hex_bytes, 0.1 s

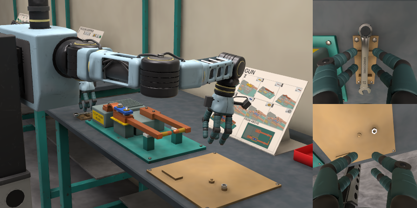R 175 453 1231, -18 98 -3, 24 2 -97, 25, tips 19 -21 131, 19 21 131, -19 20 131, -19 -21 131. L -319 570 1945, 0 100 0, -54 0 84, 27, tips 19 22 131, 19 -22 131, -19 -22 131, -19 22 131. Base. Camera 611, 0 27 96, 100 -1 0

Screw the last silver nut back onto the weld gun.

83E8379207FC8007E2C53800800800800800800800800800800800800800800800800800800C0F800800800800800800800800800800800800800800800
